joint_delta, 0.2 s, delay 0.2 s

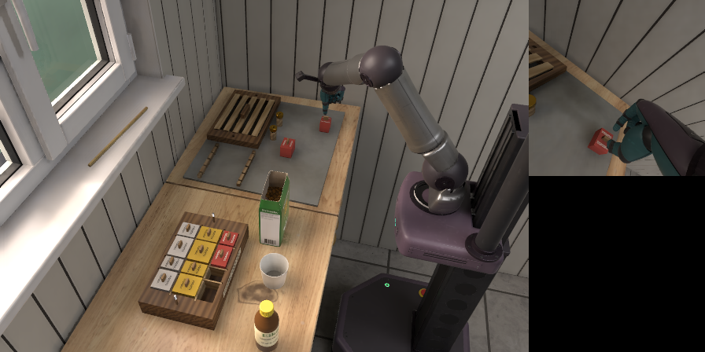R joints 1 38 -47 100 -5 29 59, 437 -371 104, 0 0 -100, 0 -100 0, 8, tips 15 30 125, 15 63 126, 6 44 74, -10 40 66, -21 39 60. Torso joints 681. Base. Camera 283 984 1052, 20 -70 -69, -96 -27 -1

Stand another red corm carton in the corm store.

R505537509511513466519500t500500500i500500500m500500500r500500500l500500500 B500500500
